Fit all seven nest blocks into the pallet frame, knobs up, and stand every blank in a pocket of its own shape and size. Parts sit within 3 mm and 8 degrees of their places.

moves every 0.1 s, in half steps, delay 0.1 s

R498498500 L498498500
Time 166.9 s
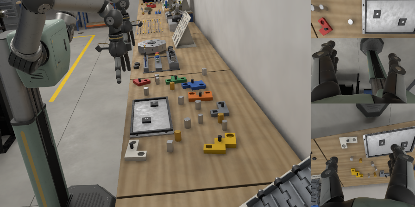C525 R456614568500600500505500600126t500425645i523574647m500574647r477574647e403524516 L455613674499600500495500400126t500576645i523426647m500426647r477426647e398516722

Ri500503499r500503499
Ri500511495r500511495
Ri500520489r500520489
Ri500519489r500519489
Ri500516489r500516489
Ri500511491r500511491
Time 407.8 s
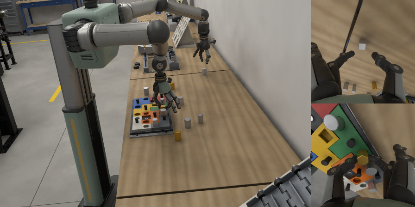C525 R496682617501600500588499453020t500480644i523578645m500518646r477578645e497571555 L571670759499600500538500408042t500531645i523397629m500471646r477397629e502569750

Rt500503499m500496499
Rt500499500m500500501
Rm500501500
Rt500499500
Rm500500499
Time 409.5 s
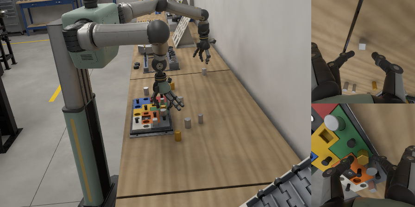C525 R496681617500600500588499453044t500468645i523600632m500530646r477602630e497570555 L571671759499600500538500408042t500531645i523397629m500471646r477397629e502569750

R498486498
R496482498
R496476498
R498472498
R500470496500504500500
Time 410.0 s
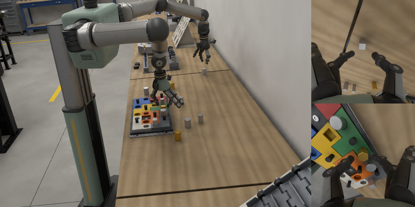C525 R496676617501600500588499453044t500468645i523600632m500530646r477602629e496567554 L571670759499600500538500408042t500531645i523397629m500471646r477397629e502569750

R499464492500508500500
R503464484500514500500
R508470473500522500500
R509480465500528500500
R510490457500532500500
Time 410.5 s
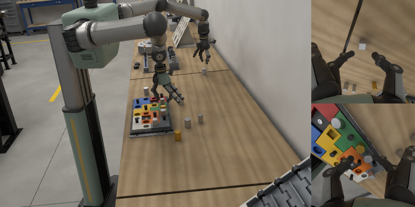C525 R498668613501600500581499441044t500468645i523600632m500530646r477602629e494562547 L571671759499600500538500408042t500531645i523397629m500471646r477397629e502569750

R514494453500536500500
R514496453500536500500
R512498453500536500500
R512500451500538500500
R512500449500538500500
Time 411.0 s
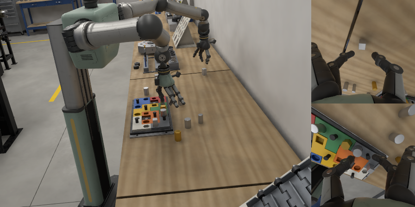C525 R502667601500600500557500418044t500468645i523600632m500530646r477602629e488562535 L571670759499600500538500408042t500531645i523397629m500471646r477397629e502569750

R514498449500536500500
R514496451500536500500
R512496451500536500500
R512496451500536500500
R514496453500536500500
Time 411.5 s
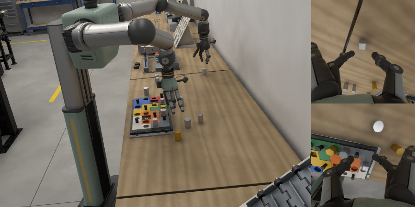C525 R506667588500600500525500403044t500468645i523600632m500530646r477602629e481563525 L571670759499600500538500408042t500531645i523397629m500471646r477397629e502569750

R516498452500536500500e480498476
R516500450500538498500
R516500450500536498500
R514502451500536500500
R514502453500536500500
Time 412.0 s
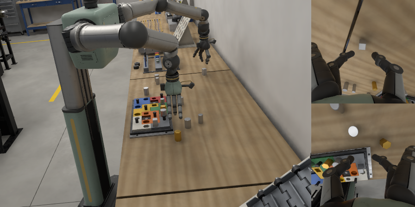C525 R511667575500600500490500400044t500468645i523600632m500530646r477602629e475564517 L571670759499600500538500408042t500531645i523397629m500471646r477397629e502569750

R514500451500538500500
R514498449500538500500
R516496448500536500500
R516496450500536500500
R514498451500536500500
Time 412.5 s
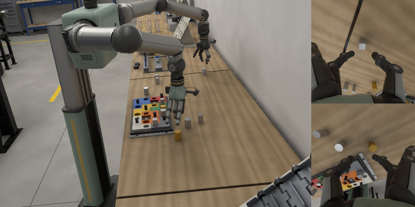C525 R516667561500600500456500410044t500468645i523600632m500530646r477602629e469565511 L571670759499600500538500408042t500531645i523397629m500471646r477397629e502569750

R514500453500536500500
R514500455500536500500
R514500457500536500500e493500495
R510500457498536500500
R509498461498536498500
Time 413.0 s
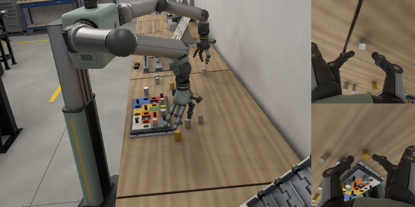C525 R521667549499600500428500430044t500468645i523600632m500530646r477602629e466566508 L571670759499600500538500408042t500531645i523397629m500471646r477397629e502569750

R507498467500536498500
R507498471500536500500
R508498475500536500500
R506498479500534500500
R503500484500530500500
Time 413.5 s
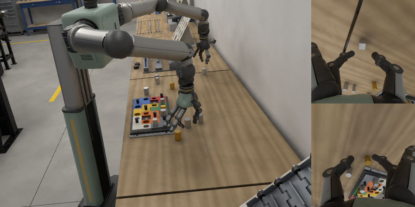C525 R523667541500600500409500459044t500468645i523600632m500530646r477602629e464567507 L571670759499600500538500408042t500531645i523397629m500471646r477397629e502569750

R501500488500522500500
R501500492500514500500
R502500496500510500500
hold
hold
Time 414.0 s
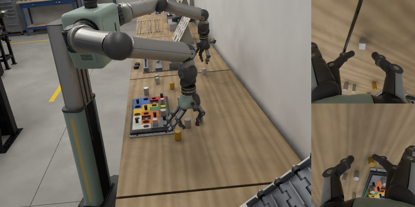C525 R525667539499600500403500474044t500468645i523600632m500530646r477602629e464568507 L571670759499600500538500408042t500531645i523397629m500471646r477397629e502569750

R496498498
hold
L496500498
L492506501
L490514503
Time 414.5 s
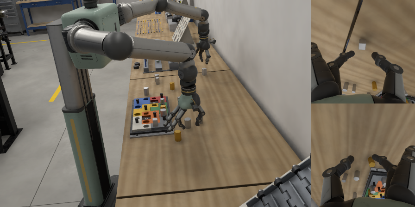C525 R524667539499600500403500474044t500468645i523600632m500530646r477602629e463568507 L571671759499600500538500408042t500531645i523397629m500471646r477397629e502570751

L492524503e506524495
L496534500e509530491
Re504498504 L494540499e509528489
L496536498
L498528498
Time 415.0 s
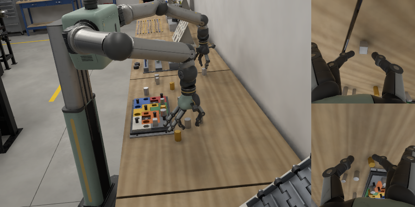C525 R525667539500600500403500474044t500468645i523600632m500530646r477602629e464567507 L570681759499600500538500408042t500531645i523397629m500471646r477397629e503576750

R496502498 L498524498
L498514498
L498506500
L498502500
L498500500
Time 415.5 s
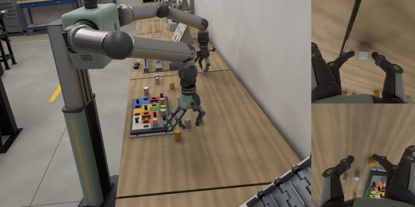C525 R524667539499600500403500474044t500468645i523600632m500530646r477602629e464568507 L570685760499600500538500408042t500531645i523397629m500471646r477397629e504578748

hold
L498498498
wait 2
Lt500498500m500502500
Lt500496500m500504500
Lt500496500m500504500
Lt500496500m500504500
Lt500496500m500504500
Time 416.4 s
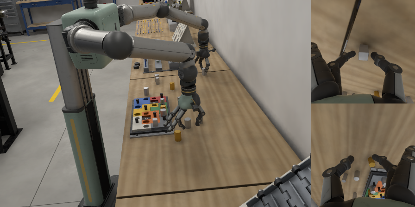C525 R524667539499600500403500474044t500468645i523600632m500530646r477602629e464568507 L571685760499600500538500408035t500528645i523397629m500474646r477397629e504578748

Lt500496500m500504500
Lt500496500m500504500
Lt500496500m500504500
Lt500496500m500504500
Lt500496500m500504500
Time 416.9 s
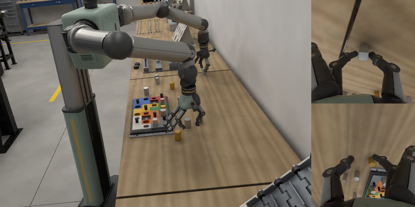C525 R524667539499600500403500474044t500468645i523600632m500530646r477602629e464568507 L571685760499600500538500408024t500522645i523397629m500480646r477397629e504578748

Lt500496500m500504500
Lt500498500m500504499
Lt500488495i500503502m500519492r500504504
Lt500479490i500506505m500531483r500506505
Lt500475488i500506505m500535480r500506505
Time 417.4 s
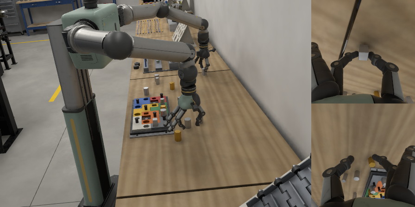C525 R524667539499600500403500474044t500468645i523600632m500530646r477602629e464568507 L571685760499600500538500408018t500519644i523400631m500483646r477400632e504578748

Li500506505r500506505
Li500506505m500536480r500506505
Li500507505r500507505
Li500507505
hold
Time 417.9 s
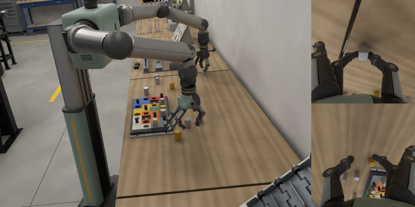C525 R524667539499600500403500474044t500468645i523600632m500530646r477602629e464568507 L571685760499600500538500408017t500519644i523410639m500484646r477410639e504578748

L496492498i500504503r500505503
L496488498
L498482498i500501500r500505503
L498476500i500499499r500504502
L496468500
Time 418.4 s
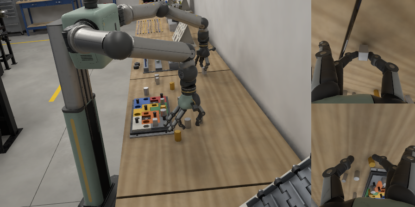C525 R524667539499600500403500474044t500468645i523600632m500530646r477602629e464568507 L571682760499600500538500408017t500519644i523415643m500484646r477416643e504577749

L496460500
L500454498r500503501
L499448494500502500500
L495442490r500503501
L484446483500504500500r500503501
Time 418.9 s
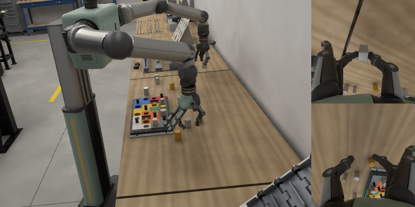C525 R524667539499600500403499474044t500468645i523600632m500530646r477602629e464568507 L571670759500600500538500407017t500519644i523416643m500484646r477420644e501570752

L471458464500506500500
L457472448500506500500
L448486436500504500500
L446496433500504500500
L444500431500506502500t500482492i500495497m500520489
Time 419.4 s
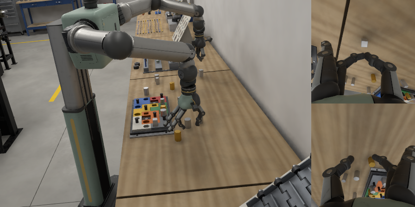C525 R524667539499600500403500474044t500468645i523600632m500530646r477602629e464568507 L560664745500600500533500406000t500511641i523416643m500499639r477422645e492567760

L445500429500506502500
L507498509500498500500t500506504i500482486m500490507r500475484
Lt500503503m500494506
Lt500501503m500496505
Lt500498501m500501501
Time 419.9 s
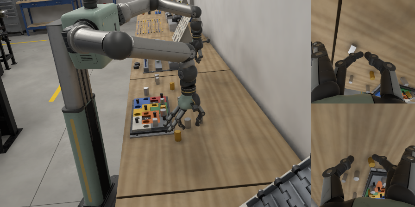C525 R525667539499600500403499474044t500468645i523600632m500530646r477602629e464568507 L558664743500600500533501406003t500513644i523403634m500492646r477400631e491568761

Lt500496500m500504500
Lt500501500i500496496m500496500
L496498500500504502500t500505500m500492500
L496502502498506504500t500509500m500489500
L496506502497508508500t500511500m500488500
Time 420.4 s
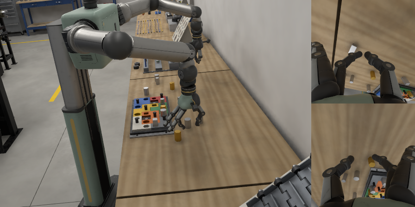C525 R524667538500600500403500474044t500468645i523600632m500530646r477602629e464568507 L558664743498600500531500405010t500515645i523403634m500487646r477398629e492568760

L492508505497510510500t500512500m500488500
L488508505497512510500t500512500i500496496m500488500
L487510507497512512500t500510500m500490500
L483514510497512512500t500507500
L483516510497514512500
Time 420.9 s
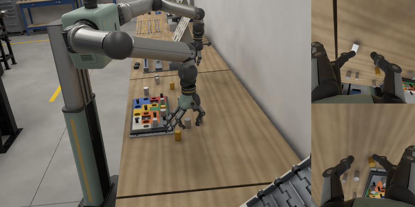C525 R524667539499600500403500474044t500468645i523600632m500530646r477602629e464568507 L555668745487599497520500402041t500530645i523403634m500471646r477398629e497569756

L483516510499512512500i500496497
L483516508499512512500
L483518508499512512500
L483516508499512512500i500496496
L485518507499512514500
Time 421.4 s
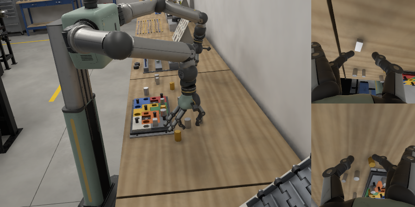C525 R524667539499600500403500474044t500468645i523600632m500530646r477602629e464568507 L551673748475597498508500400044t500531645i523400632m500470646r477398629e502571751

L487520507499514514500i500496497
L487522507499514512500i500498498e534514459
L487520507501512512500i500497497e532512455
L490520505501512512500
L492522501501512512500
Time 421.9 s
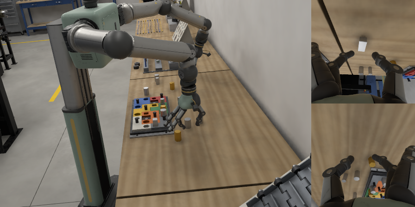C525 R524667539499600500403499474044t500468645i523600632m500530646r477602629e464567507 L548679750463593501496500400044t500532645i523398629m500470646r477398629e510575741

L492520499501510510500
L494518501501508508500
L496514502
L496512500
L494510501
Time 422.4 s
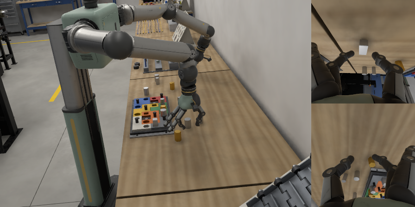C525 R524667538499600500403500474044t500468645i523600632m500530646r477602629e464567507 L547684750458590504491500400044t500532645i523397629m500470646r477398629e514580733

hold
hold
hold
L498502498
L498506500
L496508502
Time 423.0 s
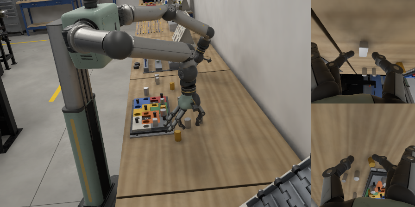C525 R524667538499600500403500474044t500468645i523600632m500530646r477602629e464567507 L547686750458591504491500400044t500532645i523397629m500470646r477398629e515581732

L496510500
L496510498
L496508498
L496510498
L496510498
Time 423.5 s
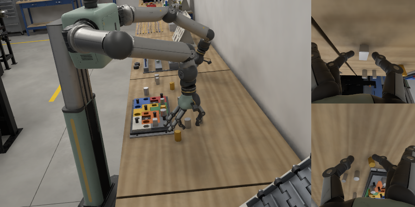C525 R524667539499600500403500474044t500468645i523600632m500530646r477602629e464567507 L547689751458591504491500400044t500532645i523397629m500470646r477398629e515584730

L498510500
L498508500
L496506500
hold
hold
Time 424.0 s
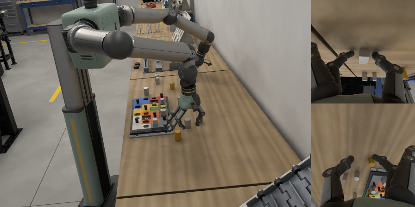C525 R524667539499600500403500474044t500468645i523600632m500530646r477602629e464567507 L548692751458591504491500400044t500532645i523397629m500470646r477398629e515587729

L496498498
hold
Lt500485500m500508501
Lt500484499m500511499
Lt500483499m500511499
Lt500483497m500512498
Lt500483496m500511497
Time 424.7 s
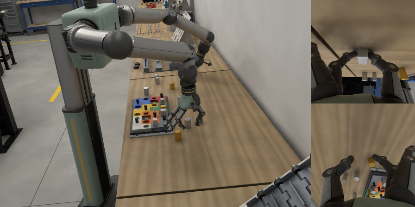C525 R524667538499600500403500474044t500468645i523600632m500530646r477602629e464567507 L548692751458591504491500400021t500517645i523397629m500479646r477398629e515587729

Lt500482495m500513497
Lt500481494
Lm500515496
Lm500517495
Lt500486494m500519494
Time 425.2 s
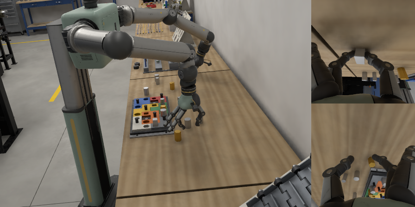C525 R524667538500600500403500474044t500468645i523600632m500530646r477602629e464567507 L548692751458591504491500400018t500510645i523397629m500474648r477398629e516586729

hold
hold
L496496500
L496492498
L494488499500500498500
L496482496499498494500
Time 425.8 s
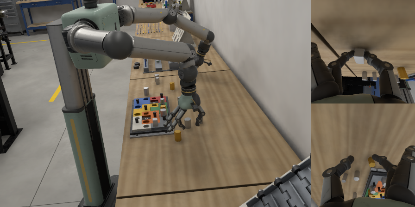C525 R525667539499600500403499474044t500468645i523600632m500530646r477602629e464567507 L548691751458591504491500400018t500510645i523397629m500474648r477398629e515585731

L496478498499494488500
L500476496501492484500
L502476496500492482500
L506476495498492480500
L505476493500490478500
